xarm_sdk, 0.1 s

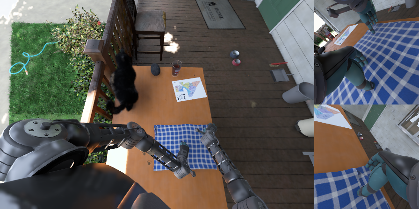R 554 -187 17, 5 -1 -100, 99 -15 5, 71, tips 15 3 125, 21 89 125, 4 89 125, -13 90 122. L 306 -129 15, 1 1 -100, -97 -25 -1, 60, tips 14 -9 124, 21 -84 125, 4 -84 125, -13 -85 122. Base. Camera 204 34 925, 29 22 -93, 61 -79 0
right.set_servo_cartesian([554.2, -187.4, 17.4, 176.9, 0.3, 81.3])
right.set_gripper_position(632)
right.move_thumb(14.8, 2.5, 124.6)
right.move_index(20.9, 89.0, 125.5)
right.move_middle(4.2, 88.9, 125.3)
right.move_ring(-12.6, 90.1, 121.9)
left.set_servo_cartesian([306.0, -129.0, 15.1, -179.5, 0.4, -75.4])
left.set_gripper_position(533)
left.move_thumb(14.5, -8.7, 124.1)
left.move_index(21.1, -83.8, 125.3)
left.move_middle(4.3, -84.1, 124.9)
left.move_ring(-12.7, -85.1, 121.7)
base.move(0.0, 0.0, 0.0)

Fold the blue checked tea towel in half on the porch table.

right.set_servo_cartesian([568.9, -190.0, 16.4, 176.5, 0.4, 81.1])
right.set_gripper_position(510)
right.move_thumb(15.7, 6.1, 125.0)
right.move_index(20.8, 88.9, 125.4)
right.move_middle(4.2, 89.1, 125.3)
right.move_ring(-12.5, 90.2, 121.9)
left.set_servo_cartesian([305.3, -128.2, 11.1, -179.6, 0.5, -75.4])
left.set_gripper_position(534)
left.move_thumb(15.0, -9.5, 124.4)
left.move_index(21.7, -84.9, 125.4)
left.move_middle(3.7, -84.7, 125.5)
left.move_ring(-12.7, -85.2, 121.7)
